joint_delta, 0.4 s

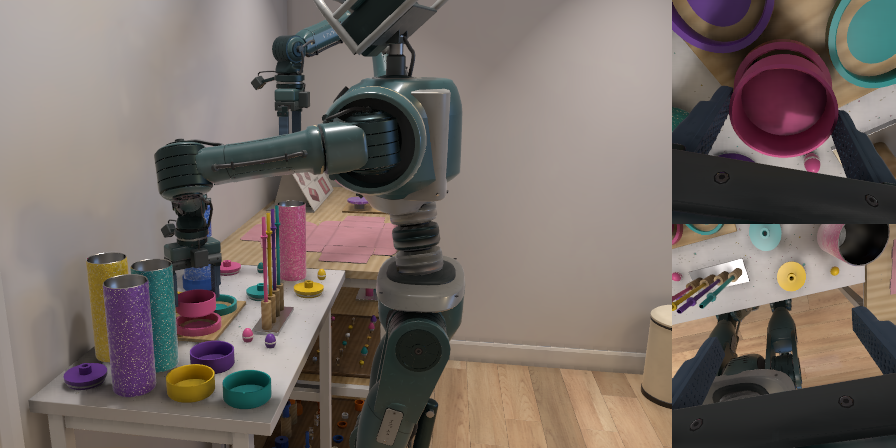R joints -10 139 35 132 -41 71 -127, 291 -199 390, 0 0 -100, 0 -100 0, 110. L joints 83 19 -110 90 -97 68 -152, 447 56 82, 0 0 -100, -71 -71 0, 84. Torso joints 489. Base. Camera -74 1303 587, 16 -95 -25, -99 -17 0

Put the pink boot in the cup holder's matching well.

L486500492494487488501487 B500500500
